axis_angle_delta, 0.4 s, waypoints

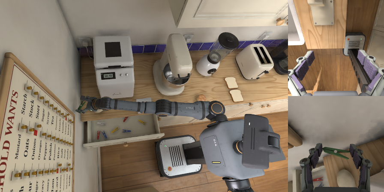R 855 -394 1065, 75 -27 -61, -34 -94 0, 72. L 402 337 1118, 0 0 -100, 0 -100 0, 106. Camera 618 -13 2055, -16 -37 -91, -98 15 12

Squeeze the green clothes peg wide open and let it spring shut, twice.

right position: -4.5 0.2 -1.6; rotation: -0.01 -0.02 -1.00 7.7; gripper: 6.8
left position: 0.0 0.0 0.0
